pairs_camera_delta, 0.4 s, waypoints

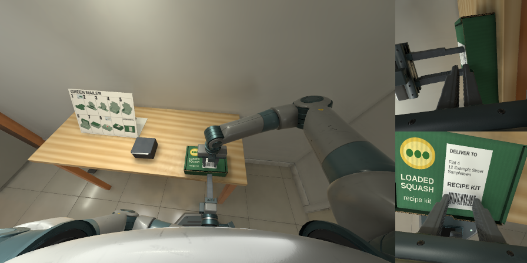R 65 178 712, 0 61 79, 100 5 -4, 46. L 60 230 658, 6 -69 72, -1 72 69, 8. Base. Head 0 52. Camera 1570, 0 -62 -79

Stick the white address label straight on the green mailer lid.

R: position x=+1 y=-7 z=+10 rotation rx=-0.2 ry=+0.0 rz=+0.0 | L: position x=+0 y=-1 z=+1 rotation rx=-0.1 ry=+0.1 rz=-0.1 grip=+1 | base forward=+0 left=+0 turn_left=+0.0 | head pan=-0.1 tilt=+0.0
